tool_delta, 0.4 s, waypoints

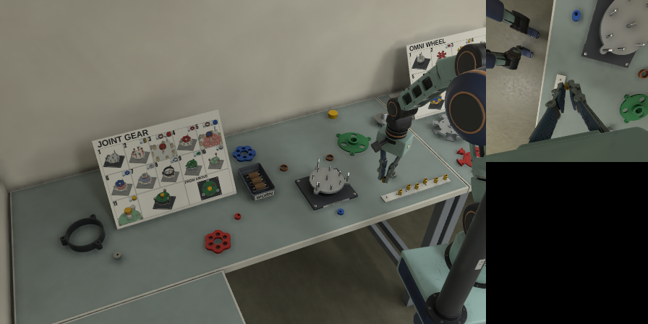R 445 1121 1160, 0 100 1, -76 -1 65, 11. Base. Camera 1224, -2 67 74, 100 2 0

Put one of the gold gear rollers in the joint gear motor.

R575614473500500502489
